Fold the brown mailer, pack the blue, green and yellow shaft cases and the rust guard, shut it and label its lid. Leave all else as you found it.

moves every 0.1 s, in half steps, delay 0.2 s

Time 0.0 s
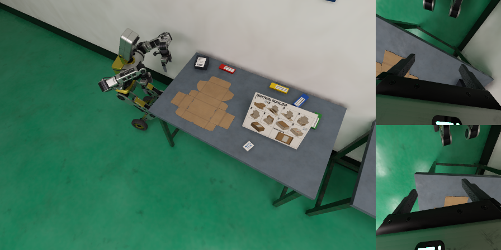C561 R389825521500600500529500596110e322778494 L426824577500600500529500596110e423801642

hold
R500498500 L500498500
R500490500e500490500 L500490500e500490500
R500478500e500478500 L500478500e500478500
R500468500e500466500 L500468500e500466500
R500460500e500460500 L500460500e500460500
R500452500e499456502 L500452500e498454499
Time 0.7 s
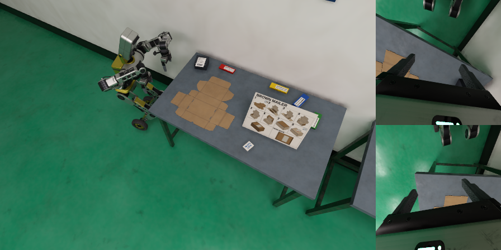C561 R389822521500600500529500596110e322776494 L426821577500600500529500596110e423799642

R500450500e499456502 L500448500e499454497
R500452500e499456502 L500452500e499456497
R500456500e500458500 L500456500e500458500
R500458500e500458500 L500458500e500458500
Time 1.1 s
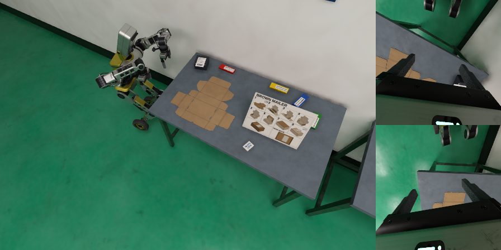C561 R389812521500600500529500596110e322767494 L426811577500600500529500596110e423789641

R500458500e500458500 L500458500e500458500
R500460500e500460500 L500462500e500458500
R500460500e500460500 L500460500e500460500
R500460500e500460500 L500460500e500460500
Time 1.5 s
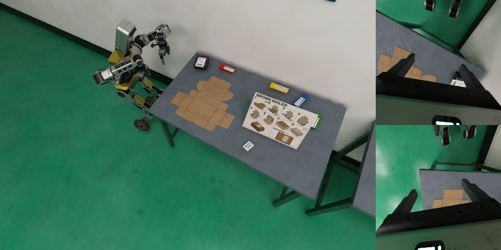C561 R389803521500600500529500596110e322757495 L426802577500600500529500596110e423780641

R500462500e501460498 L500462500e500460500
R500462500e501460498 L500462500e500460500
R500460500e500458500 L500458500e500458500
R500458500e500458500 L500458500e500458500
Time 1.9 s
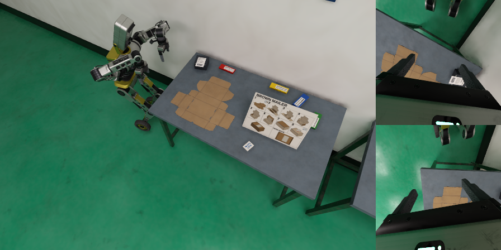C561 R389794521500600500529500596110e322749494 L426793577500600500529500596110e423771641

R500458500e500458500 L500460500e500458500
R500458500e500458500 L500460500e500460500
R500460500e500458500 L500458500e500460500
R500458500e500458500 L500458500e500458500
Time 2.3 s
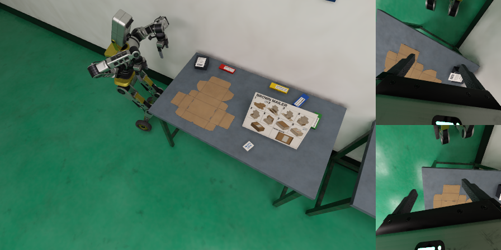C561 R389785521500600500529500596110e322740494 L426784577500600500529500596110e423762641

R500460500e500458500 L500458500e500458500
R500462500e501460498 L500462500e502460501
R500468500e501460498 L500468500e503464503
R500478500e501470498 L500478500e503472503
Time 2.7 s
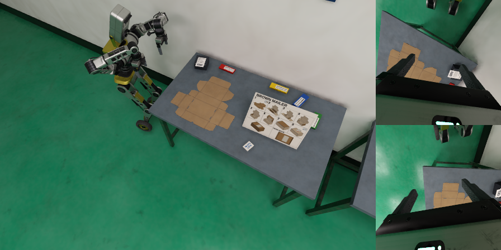C561 R389776521500600500529500596110e322731494 L426775577500600500529500596110e423753641

R500488500e501484498 L500488500e501486503
hold
hold
hold
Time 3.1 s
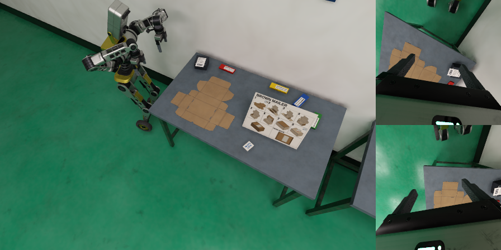C561 R388771521500600500529500596110e322724494 L425770577500600500529500596110e423747642

B497500496
B487500485
B475501471
R492498499 B463501457
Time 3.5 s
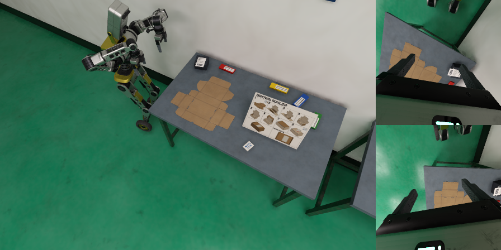C561 R387771521500600500530500595110e322724494 L425770576500600500530500595110e423747641

L494498500 B453502445
B445503435
L498498499 B440504430
R497498501 B438504427
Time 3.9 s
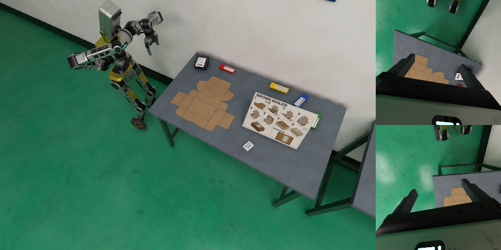C561 R359771519500600500543500590110e295724501 L404770569500600500543500590110e413747635

B439504428
B443504432
B449504439
B457503448
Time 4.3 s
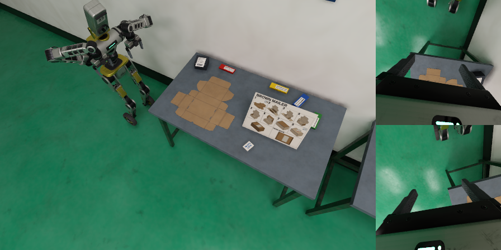C561 R316771525500600500562500579110e250724520 L371770564500600500562500579110e394747626

B467501460
B478500474
R505502497 L504502499 B491500488
B502500494
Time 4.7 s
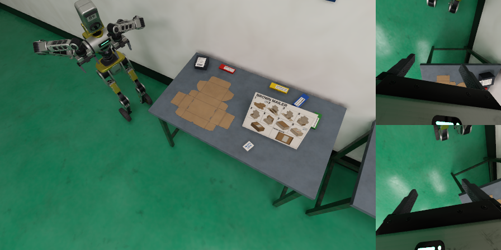C561 R289771534500600500572500569110e220725541 L348770565500600500572500569110e379747622

R507500498 B512500489
B521500479
R499500497 B529499468
B537498459
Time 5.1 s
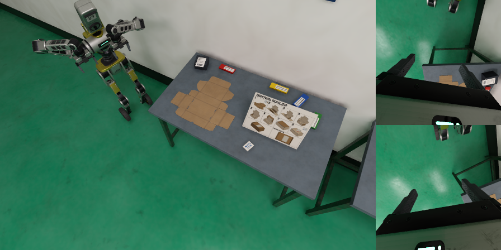C561 R288771533500600500575500567110e217724543 L348770561500600500575500567110e379747619

R499502497 B544498452
L499502496 B550498445
B556497438
B561496433
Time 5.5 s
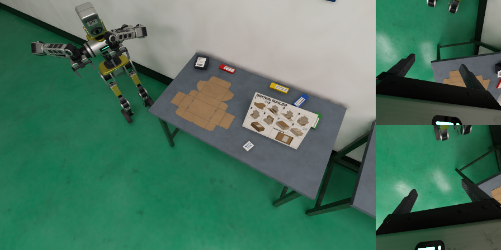C561 R285771519500600500582500557110e216724539 L349770539500600500582500557110e386747595

L499500497 B565495429
B568495426
B570495424
B571495423
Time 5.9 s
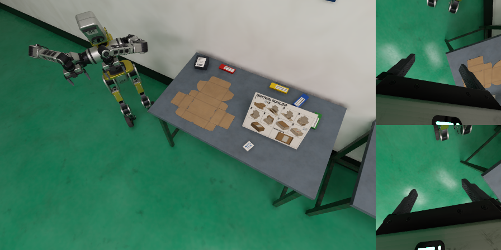C561 R277771497500600500592500539110e214724532 L344770504500600500592500539110e392747554

B570495423
R497500501 B568495425
B566496428
B562496432
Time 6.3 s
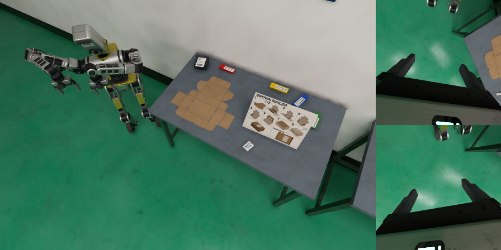C561 R264771476500600500599500516110e210724524 L330770467500600500599500516110e388747504

B557497437
B552497444
B545498451
B538498458
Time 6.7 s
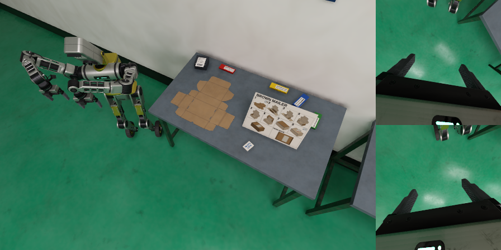C561 R248771460500600500600500496110e205725518 L312770439500600500600500496110e375747462

R502498501 B530499466
L501498503 B522500476
R502500501 B513500486
L504498501 B506500495
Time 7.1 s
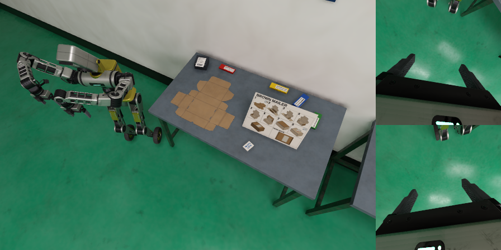C561 R237771453500600500599500484110e201724515 L298770424500600500599500484110e362747437

B504500503
L501500503 B508500510
B515500517
B523501523
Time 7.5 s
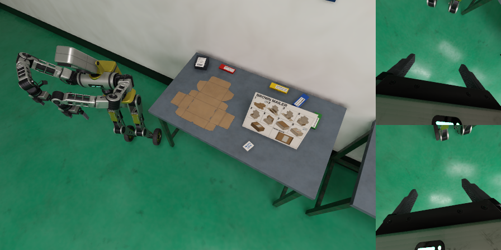C561 R237771451500600500599500484110e201724513 L297770421500600500599500484110e360747432

R501500496 L501502496 B529501530
B534501536
B539501542
R501502498 B544502547
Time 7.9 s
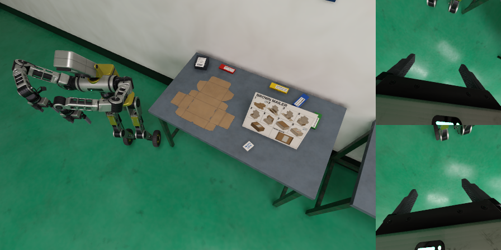C561 R241771435500600500600500491110e200724497 L304770410500600500600500491110e365747427

B549503553
B554503558
L503500499 B558503562
R501500498 B561503566
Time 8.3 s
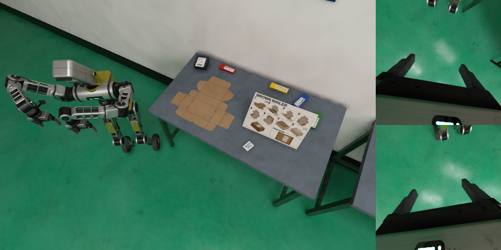C561 R253771406500600500600500506110e203724464 L318770391500600500600500506110e376748418

B564504569
B567505573
B569505575
B571505577
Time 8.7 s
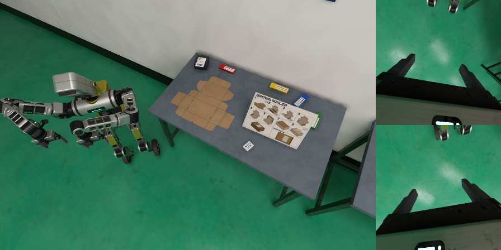C561 R275771370500600500597500526110e215724418 L342770369500600500597500526110e393748407

L502500501 B573505579
B574506580
B574506580
B573505580
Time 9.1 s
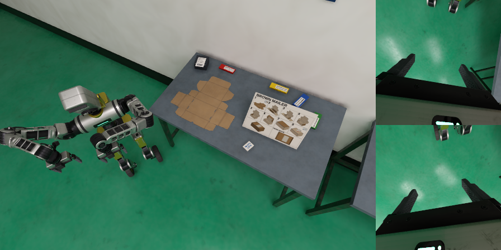C561 R310771336500600500588500548110e240724368 L375770350500600500588500548110e416748399

B573505579
B571505577
B570505575
B567505573
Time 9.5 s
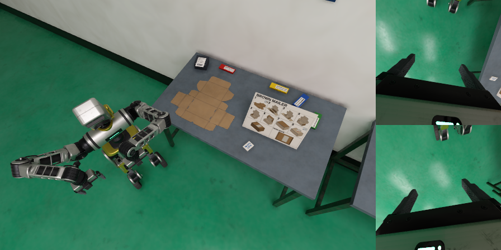C561 R353771310500600500574500567110e277724324 L413770339500600500574500567110e441748396

B564504570
B561504566
B558503562
B553503558
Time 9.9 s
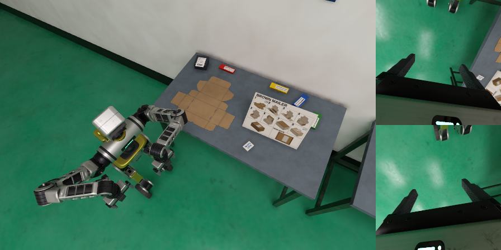C561 R396771296500600500558500582110e319724293 L448770337500600500558500582110e463748399

B549502553
B544502547
B539501542
L498500499 B533501536
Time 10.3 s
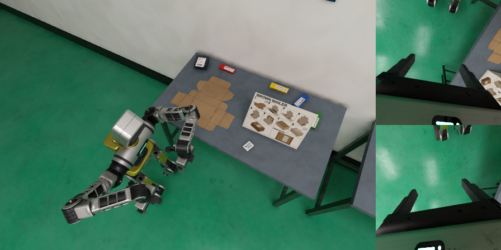C561 R431771291500600500543500590110e358724275 L476770341500600500543500590110e481748405

B527501530
B521501523
B516500517
R496500499 L498498499 B510500510
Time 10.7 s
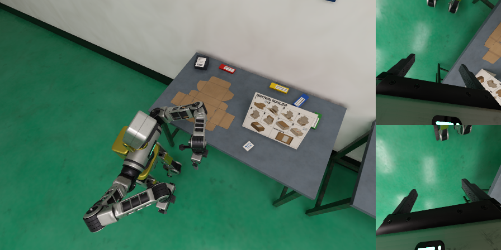C561 R453771291500600500533500594110e383724268 L492770346500600500533500594110e491748410

hold
L496500499
R497498501
L500500500
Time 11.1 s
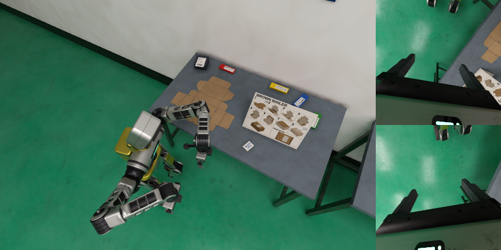C561 R458771292500600500531500595110e391724266 L496770347500600500531500595110e494747412

hold
hold
hold
hold
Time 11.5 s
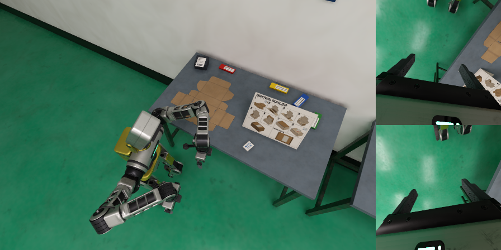C561 R457771292500600500531500595110e391724266 L495770347500600500531500595110e494747411

B501500504
B503500512
B505500520
B508500528
R502500501 B510500535
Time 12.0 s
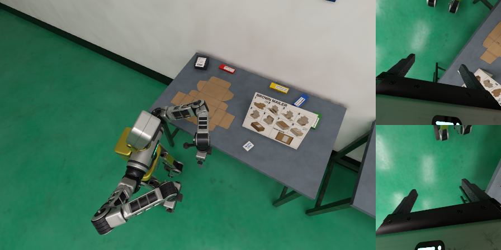C561 R460771293500600500529500596110e393724265 L497770349500600500529500596110e494747413

B512501542
B513501549
R501500503 L501500503 B515501556
B516501561
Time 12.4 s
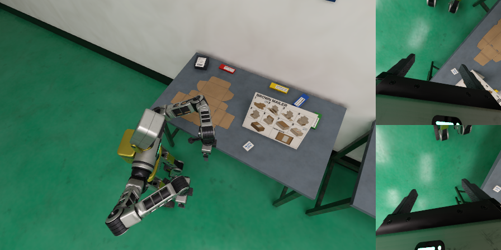C561 R473771299500600500518500598110e408724264 L503770359500600500518500598110e493747421

B518501566
L499500502 B519501571
B520501575
B521501578
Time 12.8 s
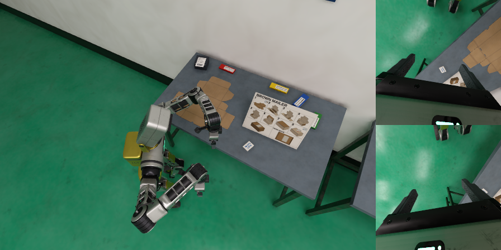C561 R493771313500600500499500600110e434724267 L511770378500600500499500600110e490747436

B522502581
B523502583
B523502583
B522502583
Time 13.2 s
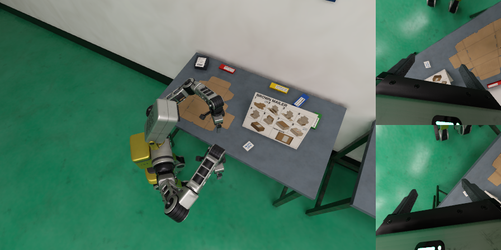C561 R514771336500600500475500597110e467724276 L516770403500600500475500597110e482747454

B522502583
B522501582
B522501580
B521502577
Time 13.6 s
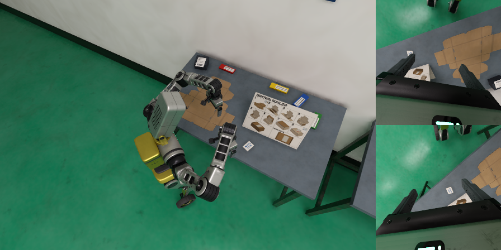C561 R529771364500600500452500588110e499724295 L514770429500600500452500588110e468748471

B520502574
B518501569
B517501564
L501500498 B516501559
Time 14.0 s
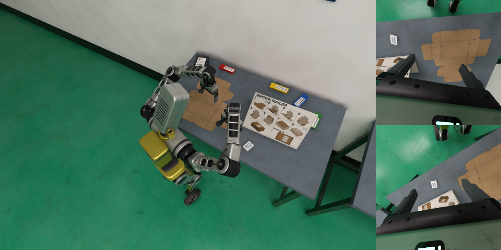C561 R536771392500600500433500574110e523724318 L507770453500600500433500574110e453748483

B514501553
B512500547
B511500540
B509500532
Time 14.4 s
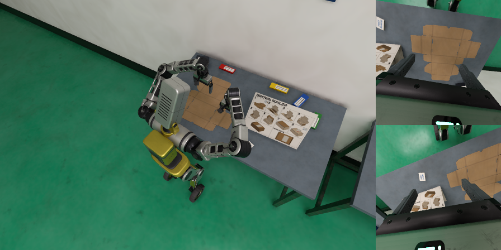C561 R537771414500600500421500562110e538724340 L499770469500600500421500562110e439748489

B507500524
R501500498 L501500498 B505500517
B502500509
hold
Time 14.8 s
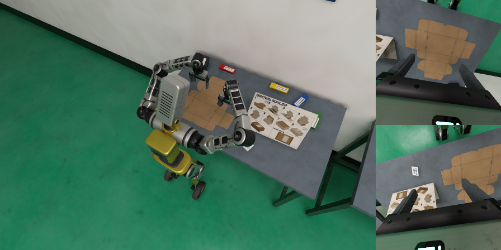C561 R537771426500600500416500555110e544724353 L493770476500600500416500555110e431748492

hold
hold
R500500500
hold
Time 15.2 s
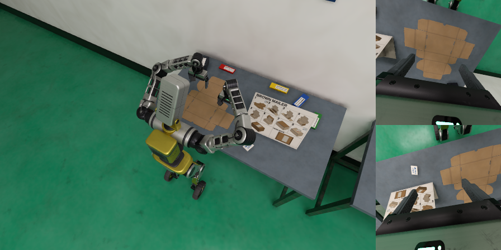C561 R537771426500600500416500554110e545724355 L492770477500600500416500554110e430748492

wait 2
R503500499
R505498497502502501500
R511496493504506501500
R518494491506508500500
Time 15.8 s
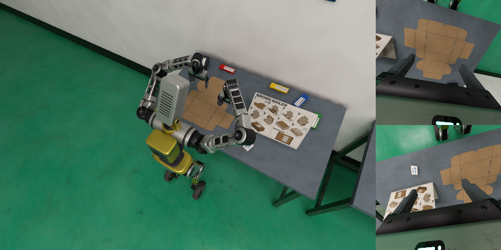C561 R537771426500600500416500554110e545724355 L492770477500600500416500554110e430747492

R523492487508510501500e501510471
R529492482509512503500e501514465
R532492479513514504500e503522459
R537492477515516505500e506528456
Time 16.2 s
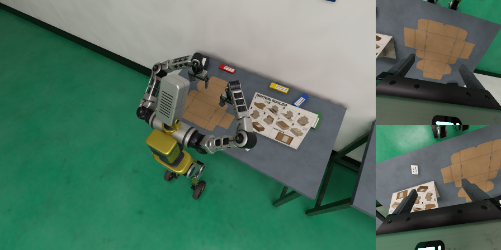C561 R540770424499600504419497558110e546726351 L493770477500600500416500554110e430747492

R538494475515518505500e507534454
R541498474517518506500e510540453
R541502474518518508500e512548453
R539506473518518510500e513554456
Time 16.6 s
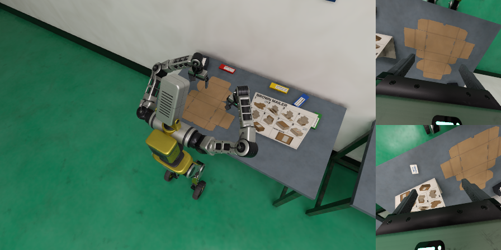C561 R548768419496599515427487567110e547732341 L493770477500600500416500554110e430748492

R537510477519516513500e514560458
R534516482520514515500e516566465
R531522489520512515500e520572473
R524526498520508515500e523578482
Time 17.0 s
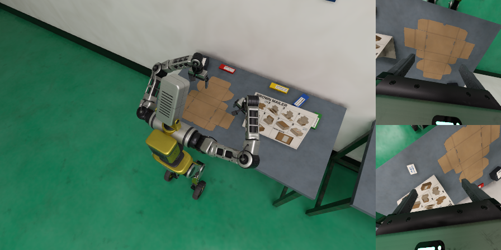C561 R556769414492595530437471573110e550744331 L492770477500600500416500554110e430748492

R518528508518504516500
R511530518518500516500
R502528530518498516500e531578521
R490526543516494516500e533570534
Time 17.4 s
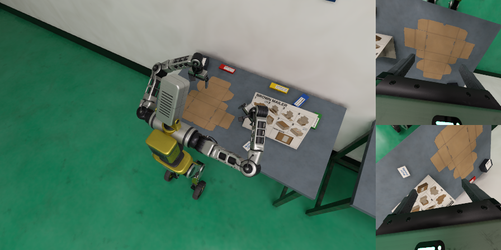C561 R562774413483588545447453570110e555761327 L492770477500600500416500554110e430747492

R480522554513490513500e532566549
R472518564511486510500e534558562 Le500498500
R462516574510482508500e533546572
R454520581504480506500e531534584
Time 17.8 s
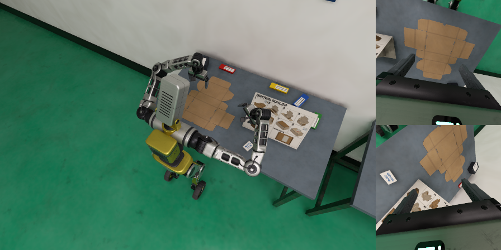C561 R560780422471579554450439562110e562777334 L492770477500600500416500554110e430747492

R449528582498480506500e526520587
R451536576492482504500e519508582
R454546569487486500500e513504574
R456552561486488497500e509494568
